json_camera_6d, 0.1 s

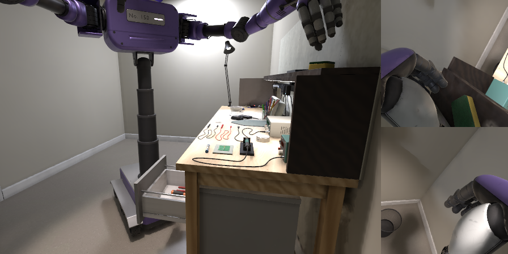R -203 -421 659, 1 97 22, 51 19 -84, 168, tips 26 -18 216, 37 182 218, 7 183 219, -22 184 213, -49 181 180. L 498 -335 803, 26 97 3, 57 -17 81, 124, tips 26 -7 218, 37 -157 219, 7 -158 219, -22 -159 213, -48 -157 191. Camera 674, -1 -97 -23
{"right": {"position": [-0.203, -0.421, 0.659], "rotation": [0.859, -0.125, 0.497, 0.512, 0.186, -0.839], "gripper": 0.168, "thumb": [0.026, -0.018, 0.216], "index": [0.037, 0.182, 0.218], "middle": [0.007, 0.183, 0.219], "ring": [-0.022, 0.184, 0.213], "little": [-0.049, 0.181, 0.180]}, "left": {"position": [0.498, -0.335, 0.803], "rotation": [-0.783, 0.194, 0.591, 0.565, -0.172, 0.807], "gripper": 0.124, "thumb": [0.026, -0.007, 0.218], "index": [0.037, -0.157, 0.219], "middle": [0.007, -0.158, 0.219], "ring": [-0.022, -0.159, 0.213], "little": [-0.048, -0.157, 0.191]}}

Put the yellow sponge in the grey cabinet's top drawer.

{"right": {"position": [-0.203, -0.422, 0.659], "rotation": [0.859, -0.125, 0.497, 0.513, 0.188, -0.838], "gripper": 0.168, "thumb": [0.026, -0.018, 0.216], "index": [0.037, 0.182, 0.218], "middle": [0.007, 0.183, 0.219], "ring": [-0.022, 0.184, 0.213], "little": [-0.049, 0.181, 0.180]}, "left": {"position": [0.506, -0.311, 0.801], "rotation": [-0.743, 0.228, 0.630, 0.605, -0.174, 0.777], "gripper": 0.125, "thumb": [0.026, -0.006, 0.218], "index": [0.037, -0.157, 0.219], "middle": [0.007, -0.157, 0.219], "ring": [-0.022, -0.159, 0.213], "little": [-0.049, -0.161, 0.189]}}
